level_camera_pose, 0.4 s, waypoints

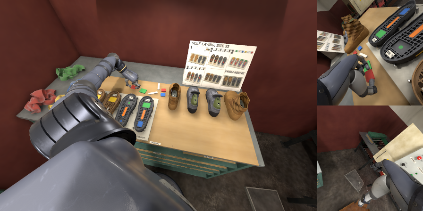R 561 278 -106, 0 100 0, 94 0 34, 96, tips 15 -12 123, 21 106 124, 4 106 125, -13 107 122, -28 104 102. L -177 596 598, 0 100 0, -95 0 31, 18, tips 17 -23 107, 18 -68 108, 7 -44 65, -10 -42 57, -21 -41 52. Base. Head 45 53. Camera 642, 0 80 60, 100 0 0
R640569224500600500594500534096t500500500i500500500m500500500r500500500l500500500 L456649399500600500405500531018t500500500i500500500m500500500r500500500l500500500 B500500500 E500500

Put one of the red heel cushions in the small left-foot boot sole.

L453643396500600499403500523003t500497498i501505498r499500500l501500500
